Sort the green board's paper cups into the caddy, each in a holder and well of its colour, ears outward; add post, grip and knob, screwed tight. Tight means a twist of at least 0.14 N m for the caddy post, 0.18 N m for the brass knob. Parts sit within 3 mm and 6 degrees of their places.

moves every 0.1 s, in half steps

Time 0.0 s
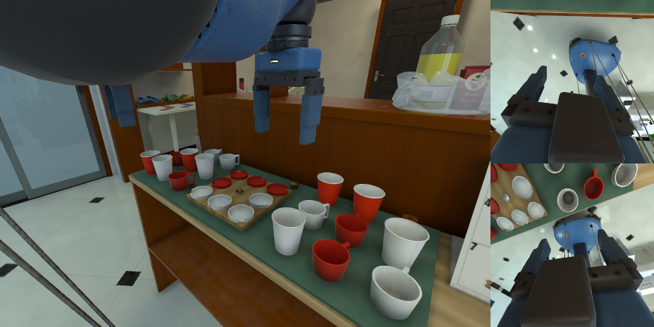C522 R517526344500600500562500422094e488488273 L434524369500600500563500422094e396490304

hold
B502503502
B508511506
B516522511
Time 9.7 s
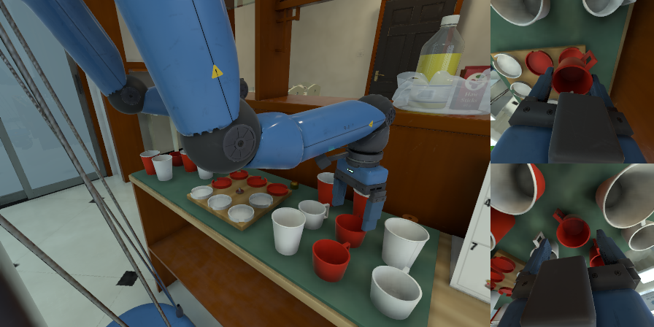C522 R562578358500600499528499404090e494517317 L494572440499600500584500554069e426511397

L498546500
L500530500
L500514500
hold
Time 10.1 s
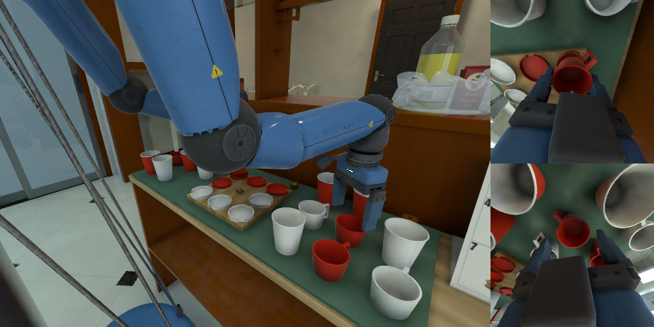C522 R562578358500600499528499404090e494517317 L494579440500600500584500554069e427511397

L498500500
hold
hold
R500502498 L500502500
R502506496502500502500 L500504500500502500500
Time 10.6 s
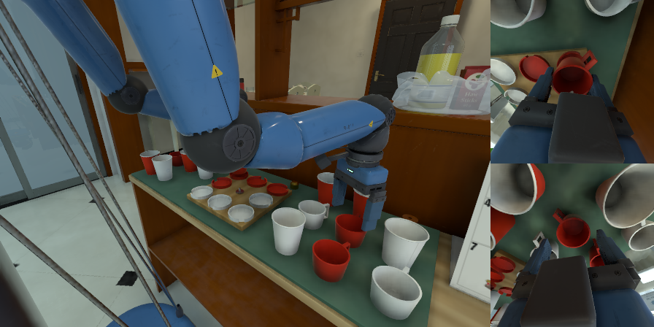C522 R562578358500600499528499404090e494517316 L493579440500600500584500554069e426511397

R502514496 L500508500
R502522498 L500514500
R502532500 L500516500
R502536500 L500516500
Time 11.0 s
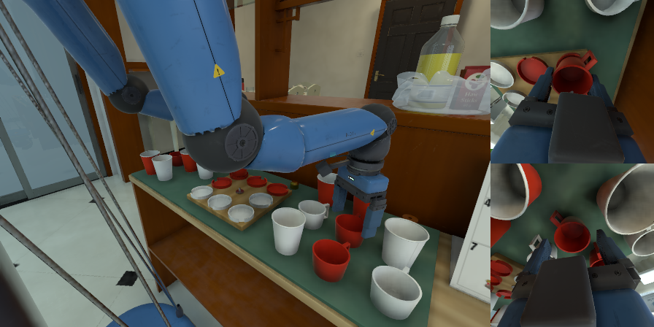C522 R563583357499600500528500404090e495517317 L493582440500600500585500553069e427511397

R500530500 L500512500
R500518500500500500476 L500506498500500500514
R500508500 L500502498500500500513
hold
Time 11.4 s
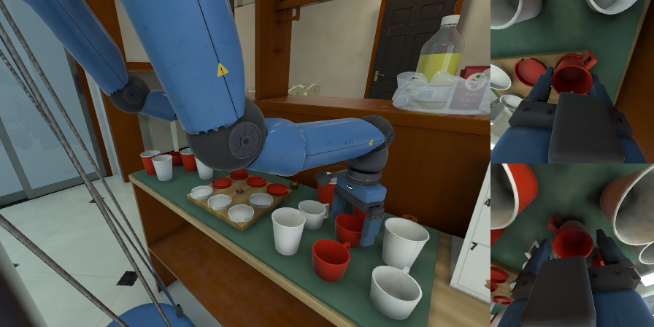C522 R563588357499600500528500404090e496516317 L494584440500600500585500553069e427511398

hold
hold
hold
R498498500 L500498500
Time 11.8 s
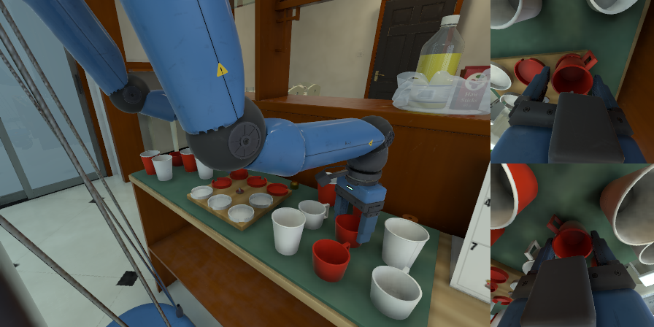C522 R563588357499600500528500404069e495516317 L494584440500600500585500553082e427511398

R498488500500500500496 L498488500
R496474504500502500500 L498472500
R489450517500508498500 L494450504500502500500
R478430533500514500500 L486434507500504500500
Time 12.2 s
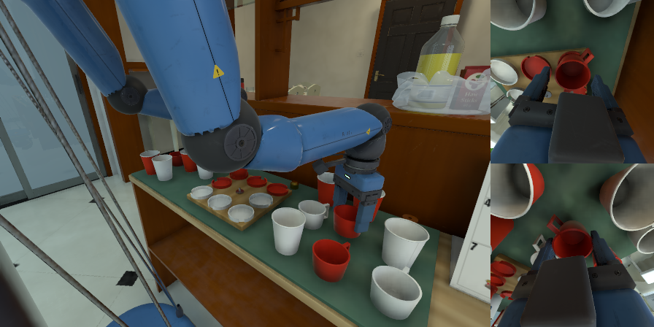C522 R562582359500600500525500403069e494517317 L493578440500600500585500553082e426512397

R463420554500522500500 L467436516500510500500
R449422573500530500500 L446448527498516500500
R439440586500536502500 L424470537498522500500
R434462596500538502500 L405488546500526502500
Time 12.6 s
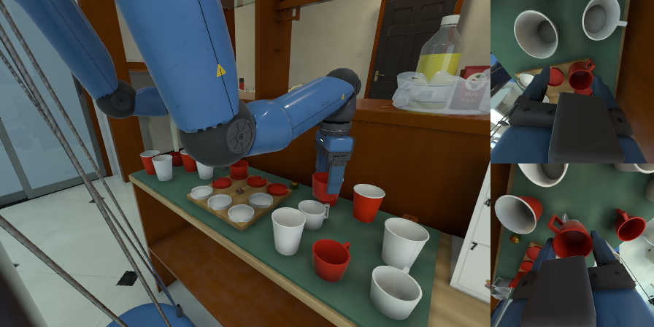C522 R550565376500600500500500400069e492517321 L479566447501600500591500540082e419514396

R432482600500540502500 L395498552500528502500
R430496598502542502500 L393500554500530500510
R432500596502540500500 L393500552500530500500
R436500592500538500500 L397500548500528502500
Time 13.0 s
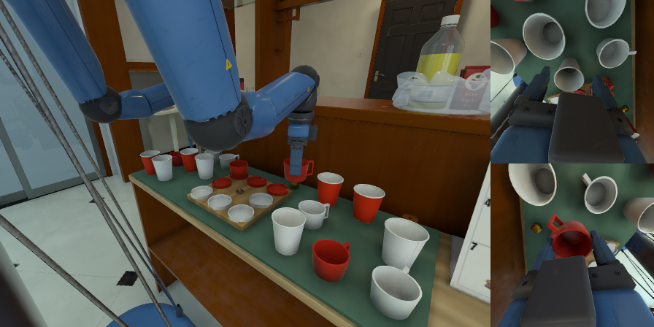C522 R535564398500600500470500405069e491515330 L456566458501600499598499519085e409517395

R445500579502534500500 L411500543500524502500
R456506563502526500500 L428502534502520502500
R471520540502516502500 L453504523502514502500
R485536521502510502500 L473506512500508502500
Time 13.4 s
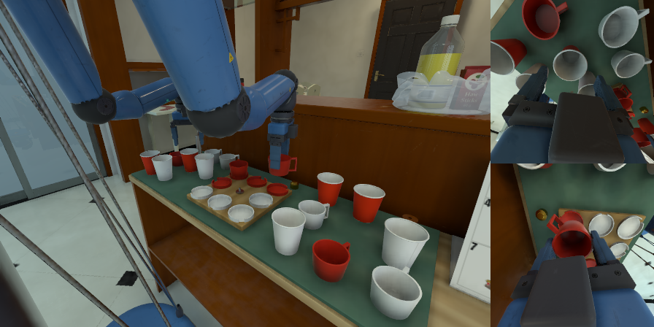C522 R527566409500600500455500411069e491512338 L443567465500600500600500507092e404517395

R495548510 L490508505
R500552502 L498510502
R500542500 L500510500
R500528500 L500508500
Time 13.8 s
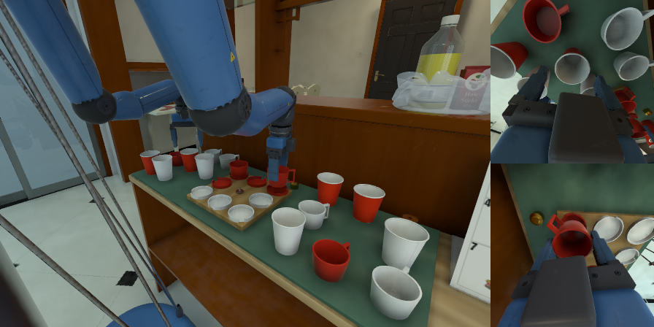C522 R526577411499600500453500412069e491511339 L442569465500600499600500505092e404517396

R500514500
hold
hold
hold
hold
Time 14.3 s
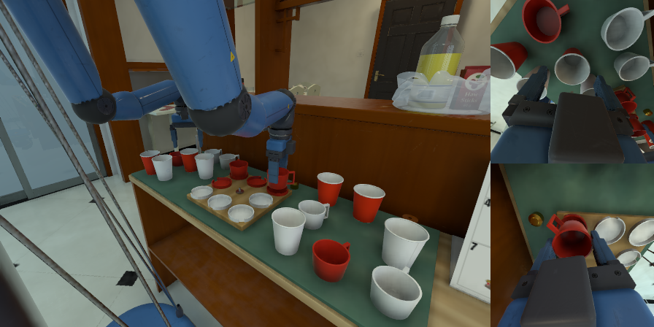C522 R526578411499600501453500412069e491511339 L442569465500600499600500505092e404517396

R500504500 L500514502
R502512500500498500500 L500528504502500498500
R502518500 L500540502
R500520498 L500548500
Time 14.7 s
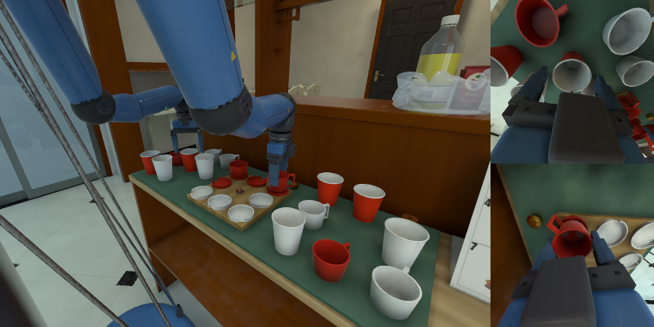C522 R527582410499600500454500411069e491511340 L442576466500600500600500505092e404518395

R500516498 L500540500
R500512500500500500514 L500524500500500500471
R500504500500500500513 L500510500
R500500500
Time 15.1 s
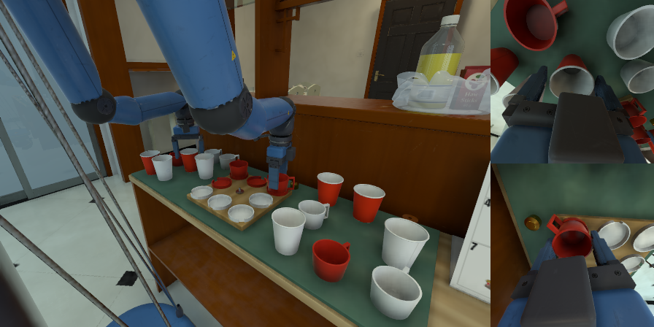C522 R527584410499600500454500411069e492511340 L442581466500600500600500505092e404517396

L500500500
hold
hold
hold
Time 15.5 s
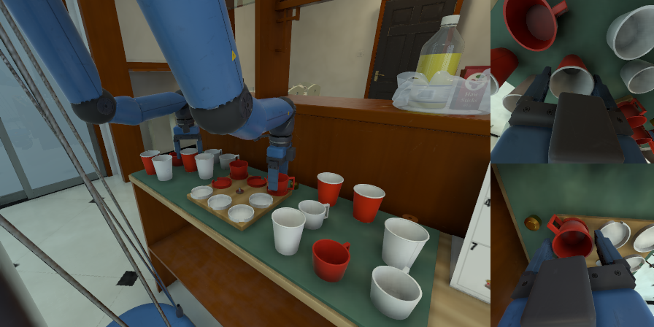C522 R527584410499600500454500411082e492511340 L442581466500600500600500505073e404517396

hold
hold
hold
L500496500
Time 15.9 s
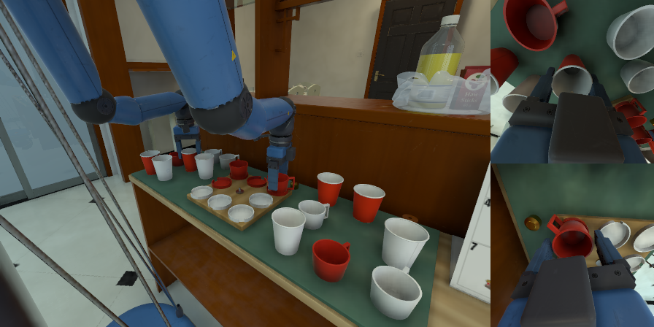C522 R527584410499600500454500411082e492511340 L442581466500600500600500505065e404517396

R500494500 L500488500
R500484500 L500474500
R504470498500498500500 L500448498
R510458497500496500500 L500426498
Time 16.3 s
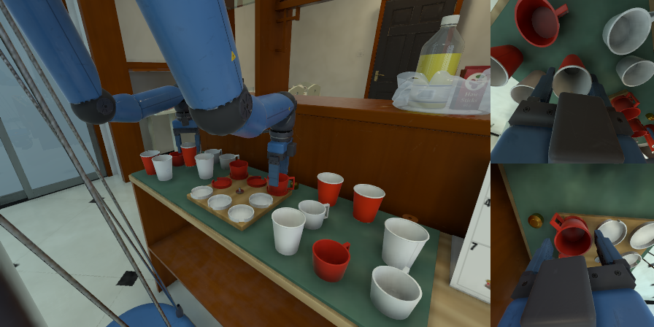C522 R527579410499600501455500411082e491511339 L442573466500600500600500505064e404518395

R520450493500492500500 L504418496
R533446488498486500500 L512422493
R549452485498480500500 L531442484
R563464482500474500500 L552464475
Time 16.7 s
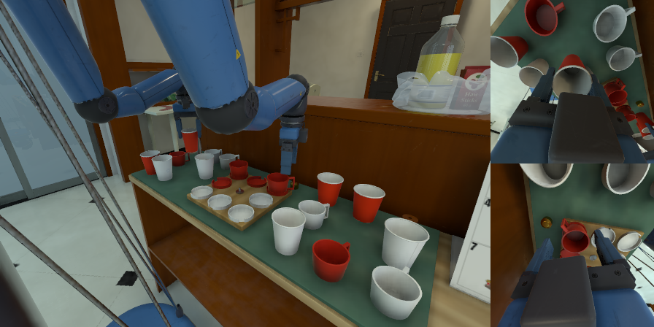C522 R536568408499600500466500406082e494511339 L447558463500600501600499505064e405517396

R575478479500470500500 L576484463
R582488477498468498500 L595496454
R580496477498468498500 L603500448
R573498478500470500510 L607498446
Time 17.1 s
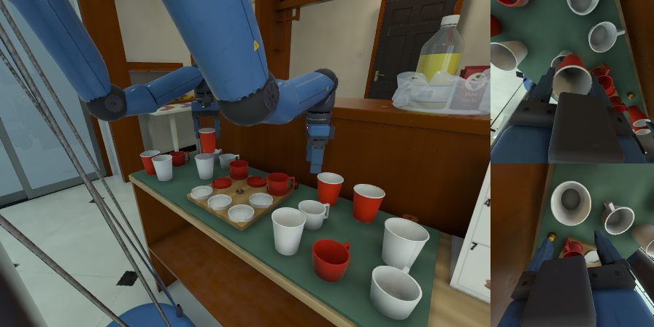C522 R553566403500600500490500401082e502508340 L467557453500600500600500505064e412516397

R561498482500474500500 L607500446
R549500485500480498500 L603500448
R535500490500486498500 L589498455
R520502493500490500500 L570500464
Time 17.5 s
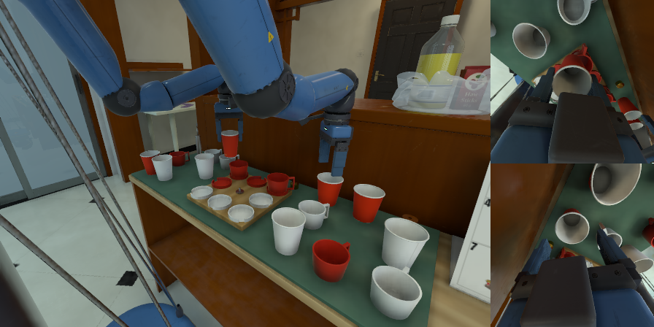C522 R562566400500600500503500400092e508505341 L486557443500600500600500505064e423513397

R510504497 L547504477
R502508498 L527508486
R500508500 L512514495
R498508500 L502518498
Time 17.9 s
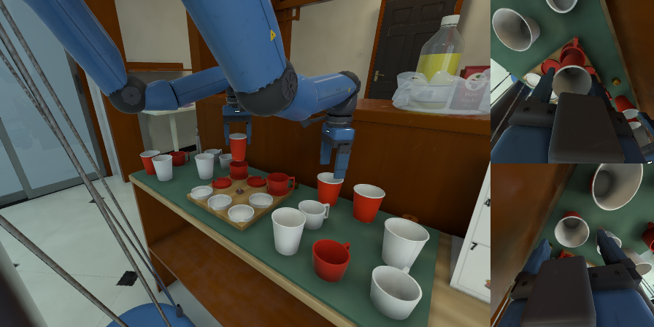C522 R564568399500600500505500400092e509504342 L494560440500600500600500505064e427511397

R500506500 L500516500
R500506500 L498514500
R500502500
L500502500
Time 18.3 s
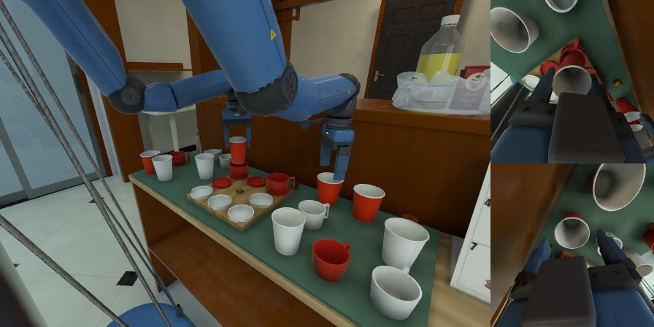C522 R564569399500600500505500400092e509504342 L493562440500600500600500505064e426512397

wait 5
R500498498
hold
hold
hold
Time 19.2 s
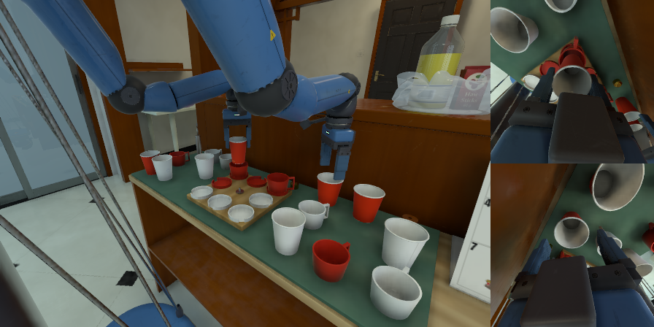C522 R564569399500600500505500400092e509504341 L494562440500600500600500505064e426512397

R500506500 L500510502
R500514500 L500522502
R502526500 L500536502
R502536500 L500546502
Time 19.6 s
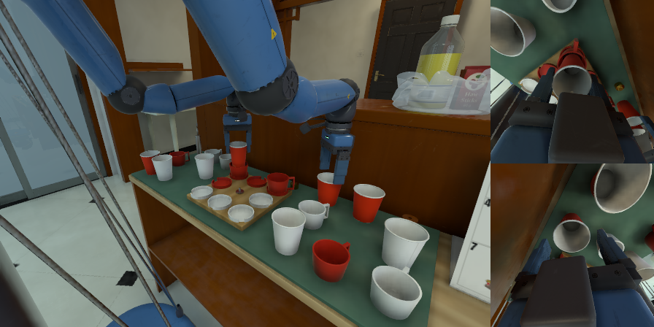C522 R564572399500600500505500400092e509504342 L494567440500600500600500505064e426511397

R502540500 L500544500
R502538500 L500536500
R500528500 L500524500
R500516500500500500471 L500514500500500500522
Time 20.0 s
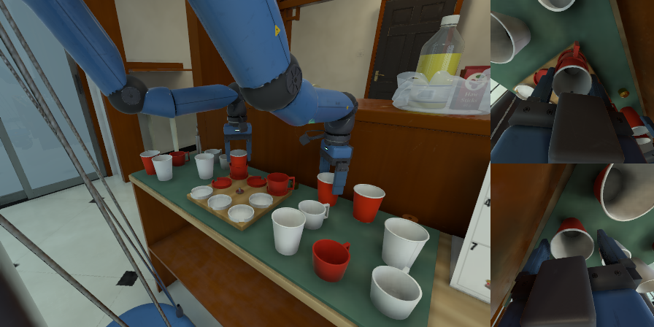C522 R564581399500600499505500400092e511502343 L494575440500600500600500505064e426511397

R500506500
R498502500
L498500498
hold
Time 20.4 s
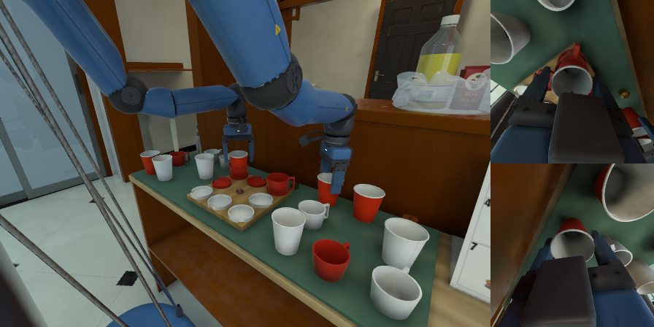C522 R564581399500600500505500400071e511502344 L494576440500600500600500505086e426511397

L500500500
R500498500 L500498500
R498494500 L500488500
R494486502 L500476500
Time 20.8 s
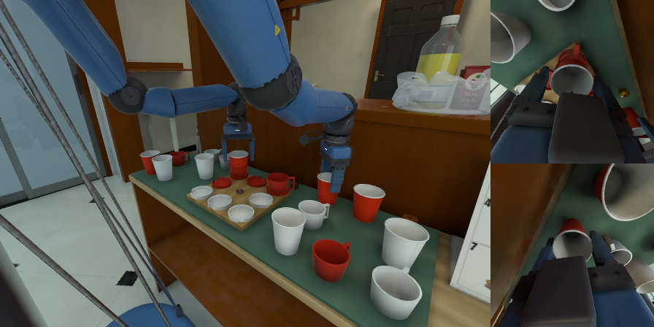C522 R564580399500600499505499400065e511502343 L494574440500600500600500505086e426511397

R484476503 L500462500
R474464506 L498456500
R461450512 L496464504500504500500
R449440515 L491478511500510500500
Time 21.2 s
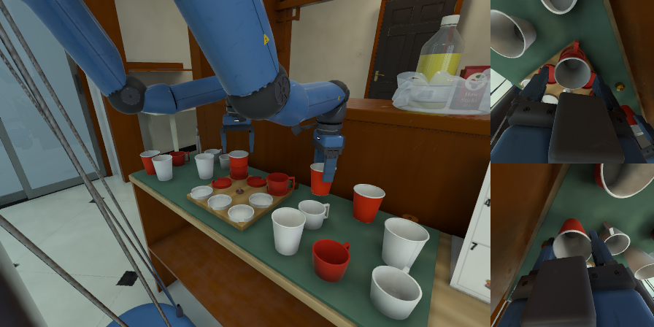C522 R557571401500600500505500400064e506505341 L493566441500600500600500503086e426512397

R437440518 L482488529500522500500
R427448522 L469496546500536500500
R423460521 L454500567500554500500
R423470521 L441500585500568500500
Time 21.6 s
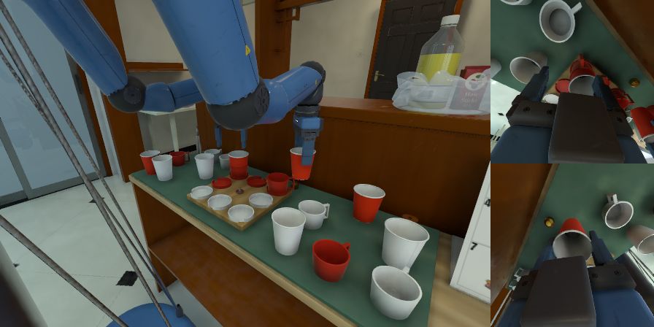C522 R541561406500600500505500400064e498509340 L485565453501600500596499471086e424511401

R429482522 L434500596500576500500
R439492518 L432500598502578500504
R451498513 L434500598502578500500
R463500510 L436500594502578502500
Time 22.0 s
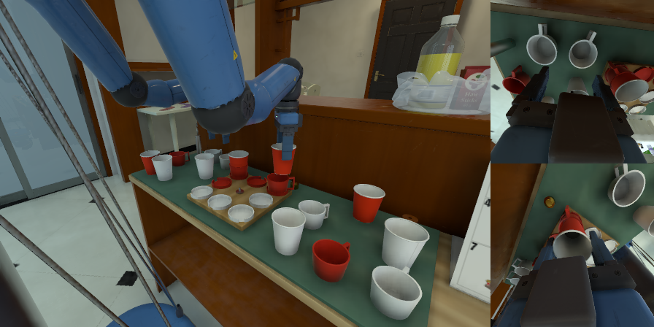C522 R530559409500600499505499400064e493511340 L472566472501600499569499427086e421509410

R476502507 L445498581502566502500
R486504505 L456502563502552500500
R494506502 L471514542502536500500
R498508500 L485528523502520502500
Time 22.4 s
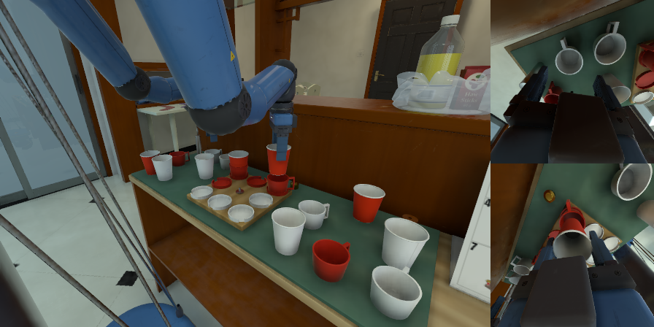C522 R526560410500600499505499400064e491511340 L462568487500600500532500405090e420505419

R498510498 L493542510500508502500
R500508500 L500548502500502500500
R500506500 L500540500
L500526500
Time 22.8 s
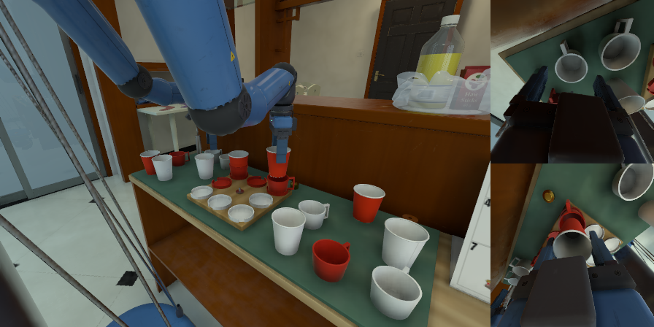C522 R526562410500600499505499400064e491511339 L462577488500600499530500405090e421504421

L500512500
R500500500 L500504498
hold
hold
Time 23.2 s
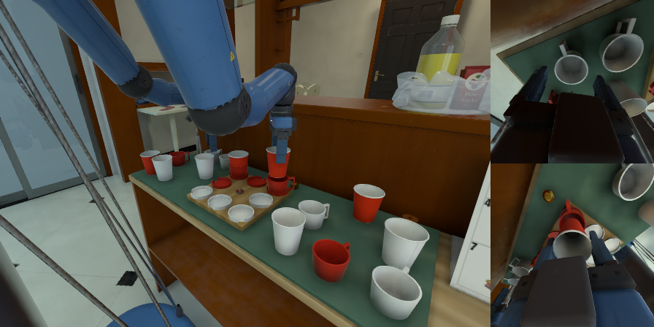C522 R526562410500600499505500400064e491511339 L462578488500600500530500405090e421504421

R502510500 L500504500
R504522500 L500510500
R502536498 L500520502
R502544500 L500528502
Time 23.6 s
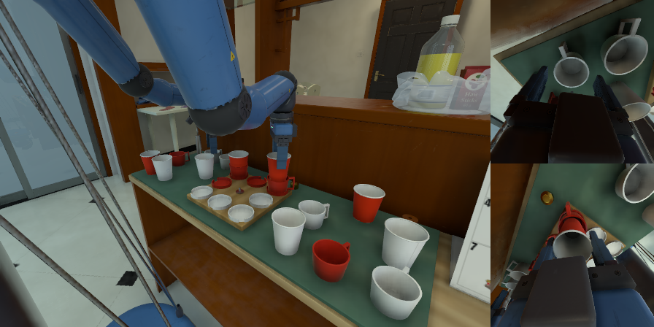C522 R527568410500600499505499400064e491511339 L462582488500600500530500405090e421503422

R500544500 L500532500502500500500
R500534500 L502530500
R500524500 L500524500
R500514500500500498522 L500514500500500500476
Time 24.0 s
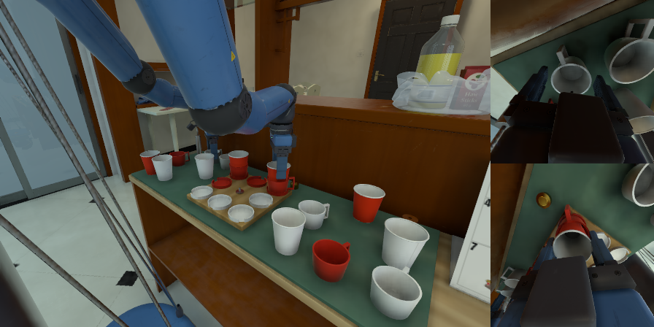C522 R527575411500600499505499400064e491511339 L462587488500600500530500405090e423501423

hold
L500500500
R500500498
hold
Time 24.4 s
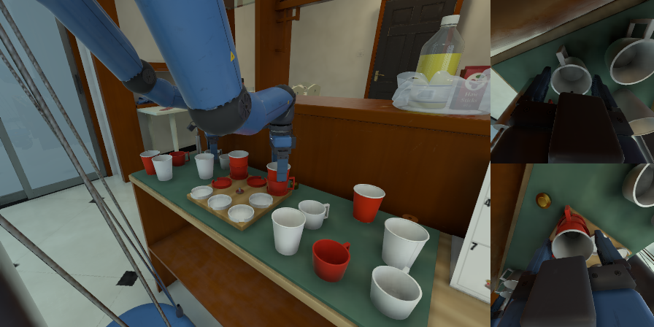C522 R527576410501600499505499400086e491511339 L462588488500600500530500405072e423501424

hold
hold
hold
R500498500 L500496500500500500496
R500490500 L500486500
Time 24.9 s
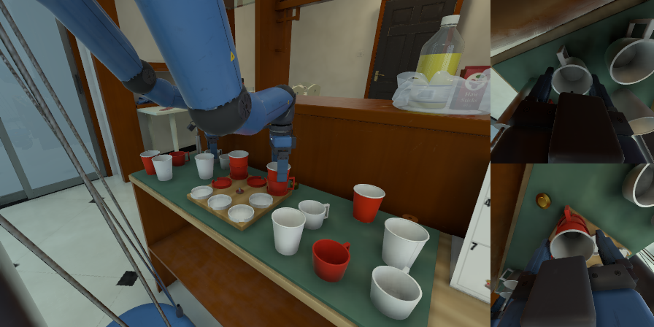C522 R527576410501600499505499400086e491511339 L462588488500600500530500405069e423501424

R498482500 L500470498500498500500
R498472500 L499444488500492500500
R500462500 L500422474500480500500
R500462498 L501416452500462500500
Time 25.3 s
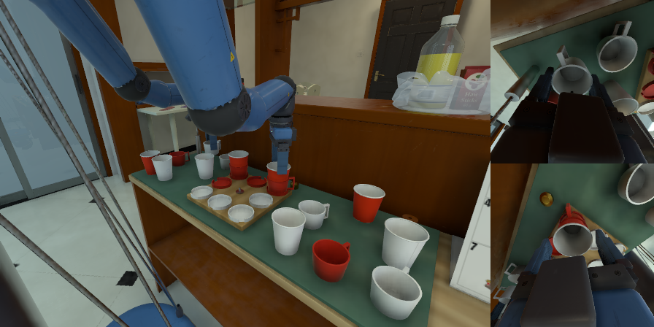C522 R527569411501600499505499400086e491511339 L462574484500600501541501409069e420506418

R500468496500498500500 L502424432498444500500
R505482488500490500500 L503446412498428500500
R509492481500482500500 L502470398498416500500
R516498465500470502500 L503490390498408500500
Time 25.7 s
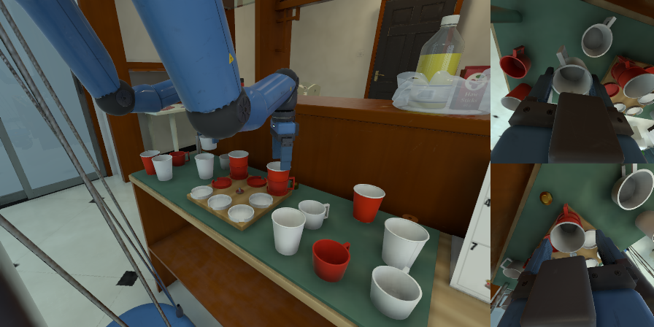C522 R528565407501600500515500401086e491512337 L462564464500600501584501445069e414514403

R525498451500458500500 L503498390498408500500
R532500436500446500500 L503500390498408498500
R537500424500438500500 L505502390498408498500
R537500418500432500500 L505502390498408500500
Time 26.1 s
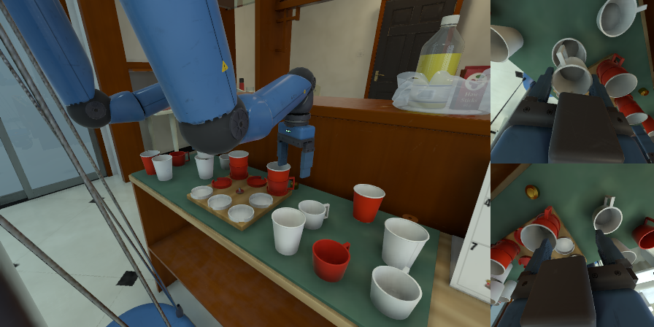C522 R535565392500600500555500417086e490515329 L463564441500600501599500512069e406518388

R537500420500430500504 L503502390498408500500
R534500428500436500500 L503502390498408500500
R530502438498446498500 L505502392498410498500
R523506453498460498500 L504502406498420498500
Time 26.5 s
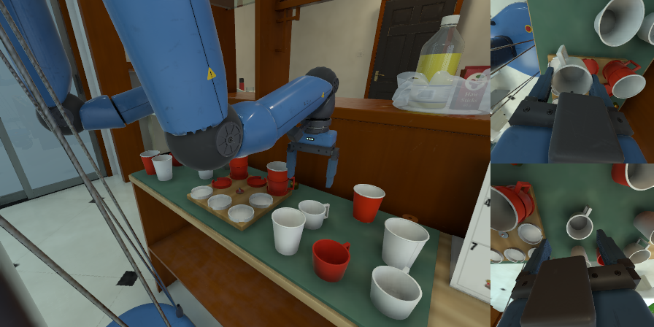C522 R543566377500600501586500449090e488517320 L464564417500600501570499572069e397520378

R516512467498472500500 L501504422498434500500
R509524483500484500500 L501518446498454500500
R504536492500492500500 L502536468498472500500
R502542498 L501552486
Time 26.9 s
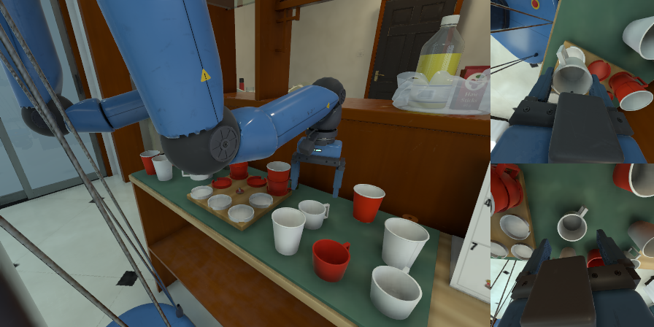C522 R544571374500600501591500459090e487518318 L464568407500600500546500589069e392520376

R500542500 L500558496
R500532502 L500546500
R500518500 L500530500
R500508500 L500514500
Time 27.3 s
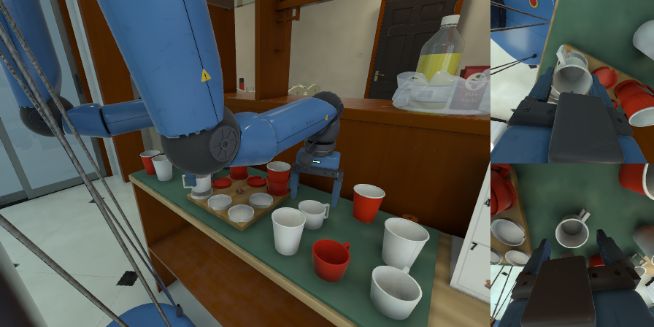C522 R544578374500600500591500459090e487518318 L464579407500600500545500589069e391520375

L500504500
hold
R500498500
R500500500 L500500500500498500500
R500510500 L500504500
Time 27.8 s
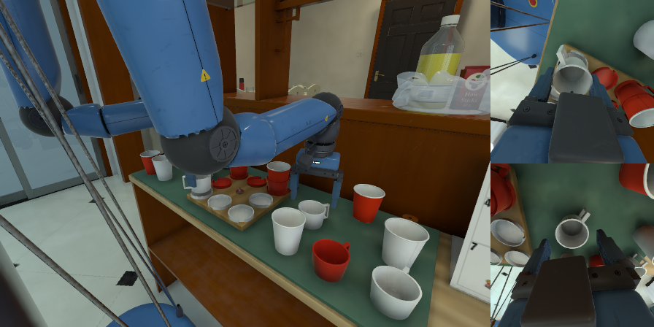C522 R544578374500600500591500459090e487518318 L464579407500600500545500590069e391520375

R498522500 L500510500
R498534500 L500516500
R500540500 L500518500
R500532500 L502516500
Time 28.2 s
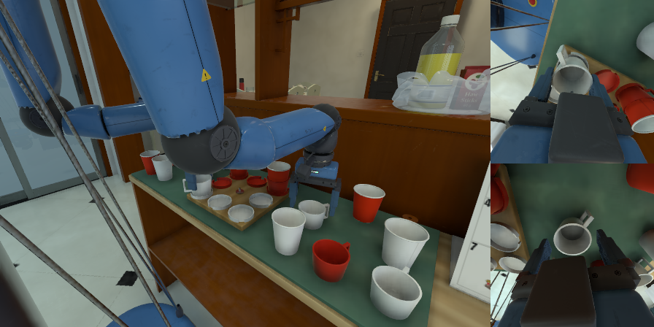C522 R544584374500600500591500459090e488518318 L464582407500600500544500590069e391520375

R500520500500500500476 L500510500500498500514
R500510500 L500504500500498500513
hold
hold
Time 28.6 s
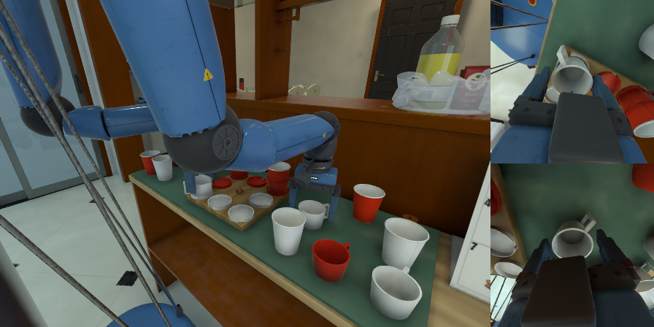C522 R544588374500600500591500459090e488518318 L464584407500600500544500590082e391520375

hold
hold
hold
hold
hold
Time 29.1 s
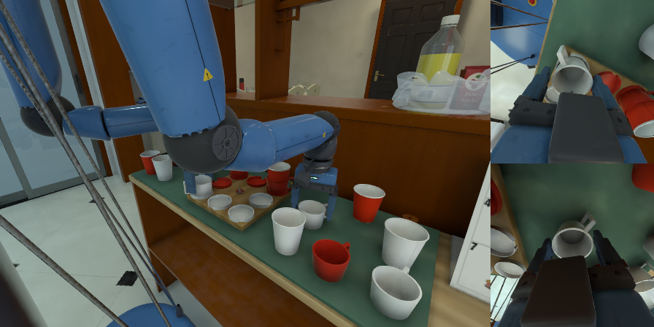C522 R544588374500600500591500459072e488518318 L464584407500600500544500590082e391520375

hold
R498498500 L500498500
R496492504500504500500 L500488500
R490484507500512500495 L498474502
